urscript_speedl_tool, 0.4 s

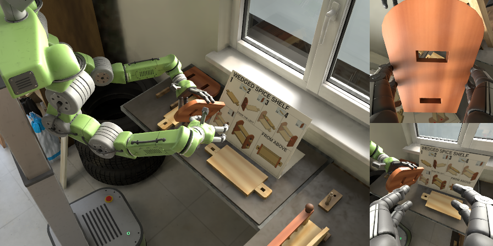R 63 1043 925, 35 58 74, 90 0 -43, 83, tips 18 -50 147, 18 50 146, -18 50 146, -18 -50 146. L 22 1194 1149, 46 36 -81, -67 74 -6, 126, tips 18 77 144, 18 -75 145, -18 -75 145, -18 76 144. Base. Camera 2201, -2 74 67, 100 3 0

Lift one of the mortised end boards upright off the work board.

speedl(in_tool([0.000, 0.001, 0.000, 0.00, 0.00, 0.00]), a=5) # right
rq_move(86) # right
set_thumb([0.000, 0.000, 0.000]) # right
set_index([0.000, 0.000, 0.000]) # right
set_middle([0.000, 0.000, 0.000]) # right
set_ring([0.000, 0.000, 0.000]) # right
speedl(in_tool([0.059, -0.073, 0.167, 0.74, -0.01, -1.19]), a=5) # left
rq_move(12) # left
set_thumb([0.000, 0.000, 0.000]) # left
set_index([0.000, 0.000, 0.000]) # left
set_middle([0.000, 0.000, 0.000]) # left
set_ring([0.000, 0.000, 0.000]) # left
set_base([0.000, 0.000, 0.000])
